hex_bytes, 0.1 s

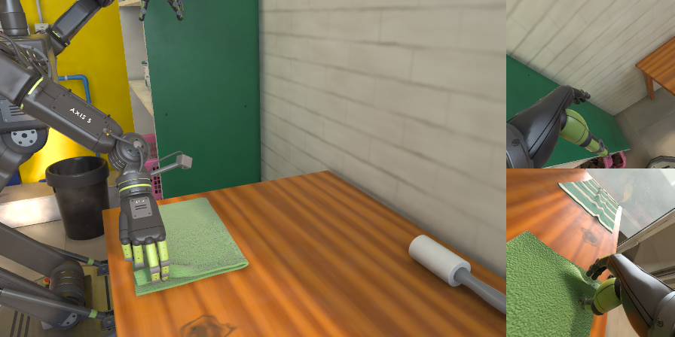R -191 443 644, -1 100 1, 37 1 -93, 43, tips 15 18 125, 23 76 125, 6 76 125, -10 40 66, -22 39 60. L -280 8 1319, 0 100 0, -93 0 -37, 96, tips 15 12 123, 21 -106 124, 4 -106 125, -13 -107 122, -28 -104 102. Camera 469, -1 36 93, 100 2 0

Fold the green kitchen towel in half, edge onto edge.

800800800800800800A99800800800800800800800800800800800800800800800800800800800800800000800800800800800800800800800800800800800800800
